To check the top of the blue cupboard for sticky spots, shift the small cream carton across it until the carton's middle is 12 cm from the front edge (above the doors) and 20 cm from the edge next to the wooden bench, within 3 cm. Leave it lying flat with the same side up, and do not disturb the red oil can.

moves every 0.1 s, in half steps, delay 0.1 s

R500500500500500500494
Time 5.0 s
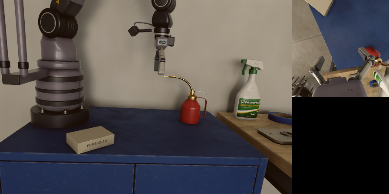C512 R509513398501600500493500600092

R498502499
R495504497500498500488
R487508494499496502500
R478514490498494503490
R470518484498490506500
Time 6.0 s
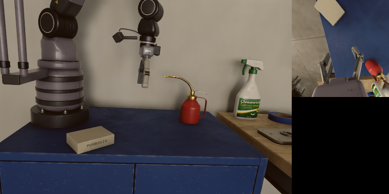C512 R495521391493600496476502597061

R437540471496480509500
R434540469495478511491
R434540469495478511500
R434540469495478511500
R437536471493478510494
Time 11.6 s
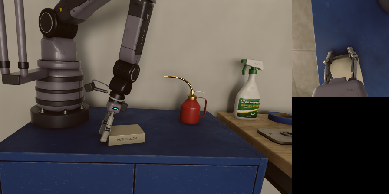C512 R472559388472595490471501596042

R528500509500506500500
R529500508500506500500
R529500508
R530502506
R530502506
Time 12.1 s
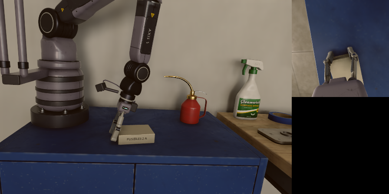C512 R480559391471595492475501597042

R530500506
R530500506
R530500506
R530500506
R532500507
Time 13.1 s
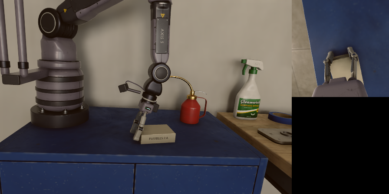C512 R496559394471595492475501597042

R527500506
R523500506
R518500502
R510500500
R504500501
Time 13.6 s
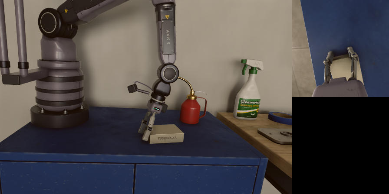C512 R502560395471595492475501597042

hold
hold
R506502502
R513502502
R519500504
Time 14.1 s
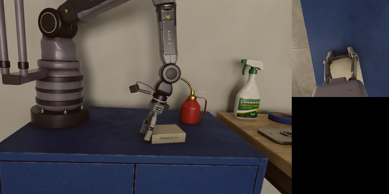C512 R503560395471595492475501597042

R524500504
R528500505
R533500505
R533500505
R534500504
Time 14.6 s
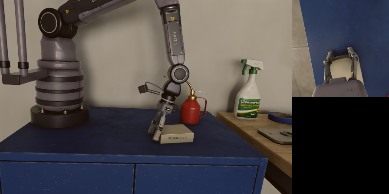C512 R510560396471595492475501597042

R534500504
R534498504
R531498504
R527500506
R523500506
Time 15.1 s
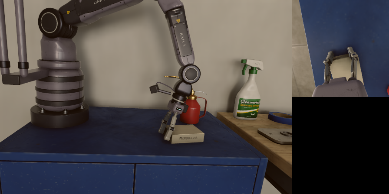C512 R519559398471595492475501597042

R519500504
R513500502
R509500501
hold
hold
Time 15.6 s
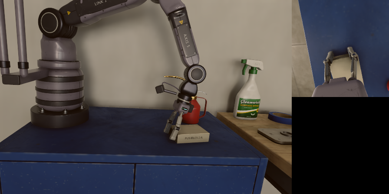C512 R523559398471595492475501597042

hold
R492500497
R485498494
R477490491
R471480492501500498513
R468468493502500497500
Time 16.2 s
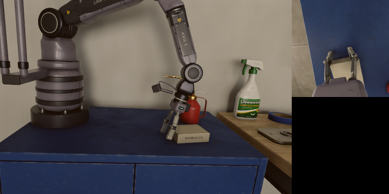C512 R518557397471595492475501597043

R466456493502500494527
R467448492502500489500
R470442491503500488529
R474436492503500488500
R477434494505500486521
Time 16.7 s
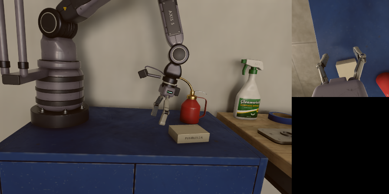C512 R510543395480598494475501597080

R481438496505500486500
R485444497503500488500
R489458498501500491500
R494470498502500494500
R496484499
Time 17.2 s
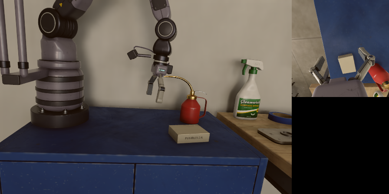C512 R506530394490599497475501597092

R497494501
hold
R500500500
hold
hold
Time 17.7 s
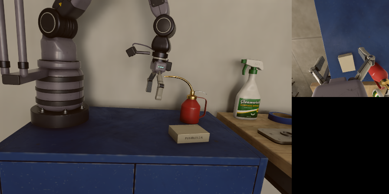C512 R506530394490600497475500597092

hold
hold
hold
hold
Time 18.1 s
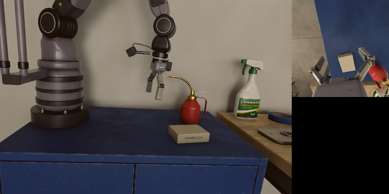C512 R506530394490600497475500597092

hold
hold
hold
hold
hold
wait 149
done
